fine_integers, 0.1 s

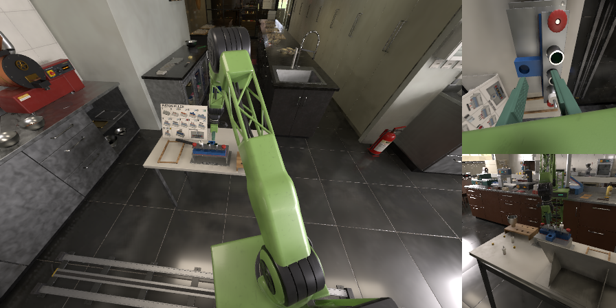R 900 139 204, 1 13 -99, -100 10 1, 43. Base. Camera 19 180 938, 68 -13 -72, -19 -98 0
90022,13924,20437,-20492,22568,1372,4300,0,0,0

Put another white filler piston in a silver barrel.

90707,8623,18940,-20228,23079,1117,4300,2,7,-1
